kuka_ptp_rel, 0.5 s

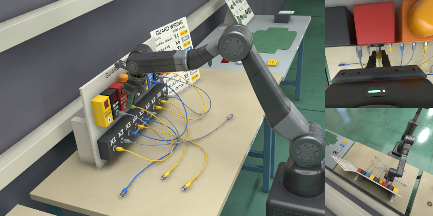R joints -8 40 54 -3 65 8, 736 21 217, 35 0 -94, 2 -100 0, 15. Torso joints 380. Base. Camera -36 1201 914, 42 -78 -46, -90 -42 -10

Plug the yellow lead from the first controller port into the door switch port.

PTP_REL {A1 0.19, A2 1.63, A3 -2.68, A4 0.11, A5 1.09, A6 -0.27}
GRIP(0.3)
SET_base({forward -0.4, left 0.0, turn_left 0.01})
